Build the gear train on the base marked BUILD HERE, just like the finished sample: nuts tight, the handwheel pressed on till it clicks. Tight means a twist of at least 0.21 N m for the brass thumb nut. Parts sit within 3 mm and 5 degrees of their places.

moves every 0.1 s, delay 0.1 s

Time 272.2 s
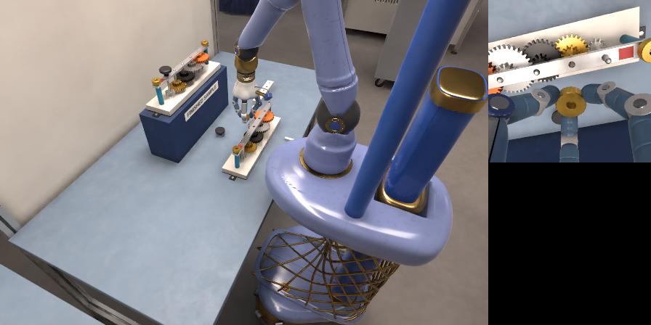C546 R499660469499600498410499457024t500481646i519511646m484509646e532539424

R527492550501482499500
R527492549501483500500
R527493549501484500500e499508523
R527499549501486500500e496512527
R525506547501488500500
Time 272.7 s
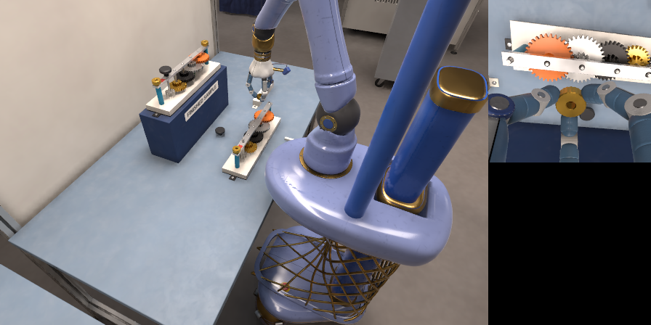C546 R513656496500600498429499430024t500481646i519511646m483509646e533542436

R521518538501490500500
R514527526501492500500
R507527513501495500500
R502521504
R500512500
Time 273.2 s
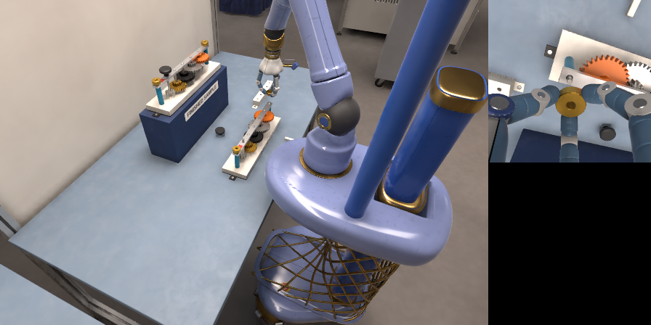C546 R522666514500600498442499418024t500481646i519511646m483509646e531551452

hold
hold
hold
Rm516492492
R500500500500499500500
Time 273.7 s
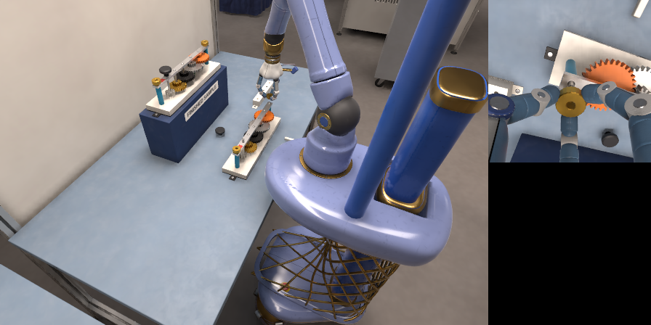C546 R522669514500600499442499418024t500481646i519511646m484509646e530552454

R500502500500493500500
R499504500500486499500
R500505499500483499500
R500505499500484500500
R500505500500485500500
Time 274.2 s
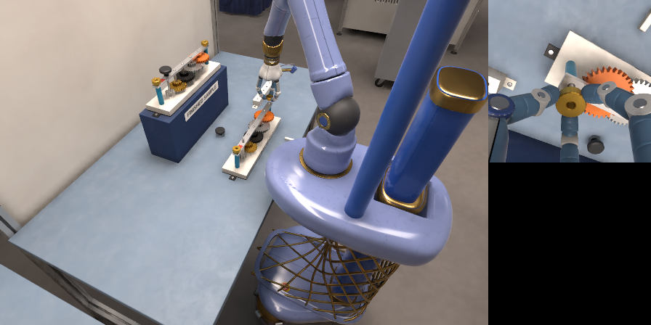C546 R522671514501600499460500408024t500481646i519511646m484509646e531552455

R500505500501488500500
R500506500501493500500
R500506500
R500504500
hold
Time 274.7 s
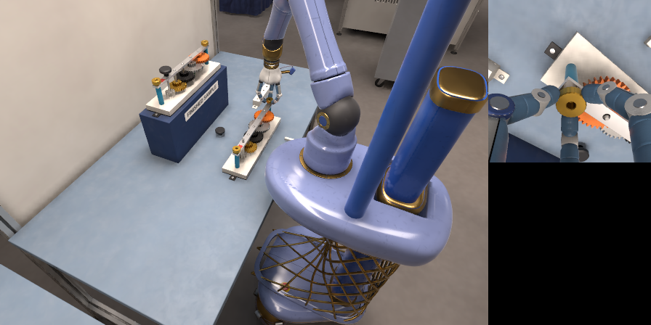C546 R521674514501600500474500403024t500481646i519511646m484510646e532553457

hold
R500499500500508500500
R500499500500518500500
R500499500500534500500e487503497
R500499500500549500500
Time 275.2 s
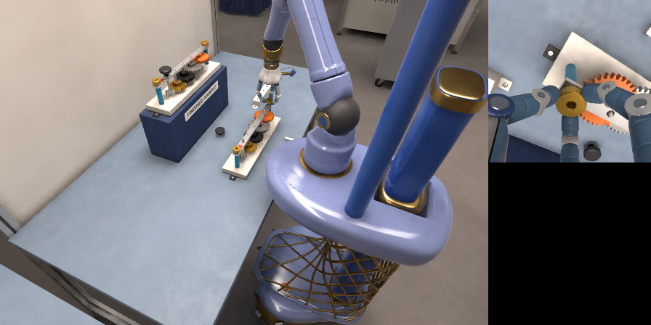C546 R522674514501600500456500410024t500481646i519510646m484510646e531554457

R500499500500555500500
R500499500500556500500
R500499500500556500500e481506494
R500499500500556500500
R499499499500557500500i483492491m514491492
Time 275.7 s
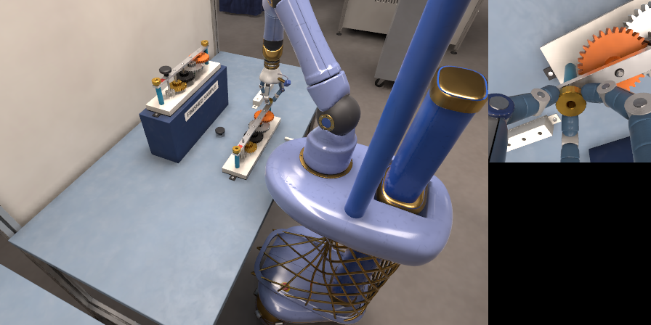C546 R522674514500600499400500492024t500480646i520510646m484510646e522556454

R499499499500557500500
R499499500500556500500e481510494
R499499500500556500500
R499498500500557500500
R499498500500557501500i485492492e482511494
